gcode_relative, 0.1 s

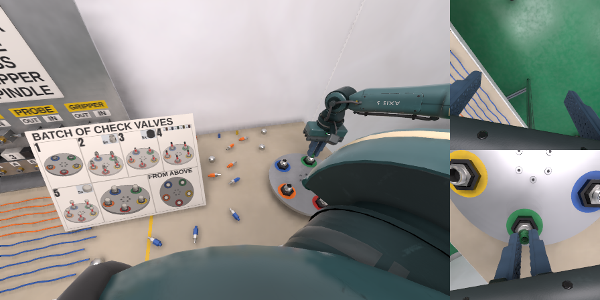R 275 -556 92, 0 0 -100, 61 79 0, 12. L 237 424 265, 0 0 -100, -42 91 0, 110. Base. Head -34 45. Camera 97 -46 535, 59 -40 -70, -56 -83 0

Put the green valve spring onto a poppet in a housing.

T1 G91 G1 X0.1 Y-0.1 Z-0.8 A0.0 B0.0 C0.0 S9.4
